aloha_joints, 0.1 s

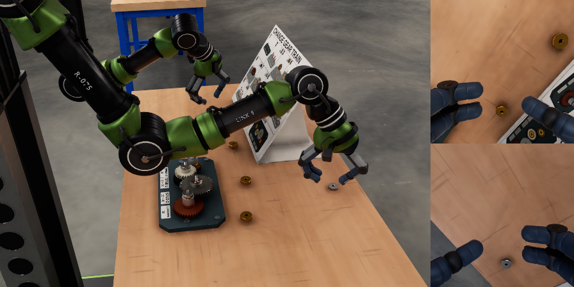R joints -3 21 92 -20 -77 -152, 646 -224 116, 1 0 -100, -89 45 -1, 37, tips 0 -27 129, 12 27 130, -12 27 130. L joints -11 -11 132 -26 -89 -144, 417 202 122, 0 0 -100, 85 52 0, 38, tips 0 28 130, 12 -27 130, -12 -27 131. Torso joints 715. Base. Camera 327 -951 698, 8 84 -53, 99 -10 -2
[-0.197, -0.186, 2.298, -0.450, -1.558, -2.522, 0.30, 0.000, 0.028, 0.130, 0.012, -0.027, 0.130, -0.012, -0.027, 0.131, -0.059, 0.369, 1.602, -0.342, -1.349, -2.645, 0.29, 0.000, -0.027, 0.129, 0.012, 0.027, 0.130, -0.012, 0.027, 0.130, 0.715, 0.000, 0.000, 0.000]

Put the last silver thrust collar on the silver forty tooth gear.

[-0.196, -0.184, 2.295, -0.449, -1.557, -2.522, 0.30, 0.000, 0.028, 0.130, 0.012, -0.027, 0.130, -0.012, -0.027, 0.131, -0.110, 0.414, 1.515, -0.375, -1.326, -2.583, 0.30, 0.000, -0.028, 0.129, 0.012, 0.027, 0.130, -0.012, 0.027, 0.130, 0.715, 0.000, 0.000, 0.000]
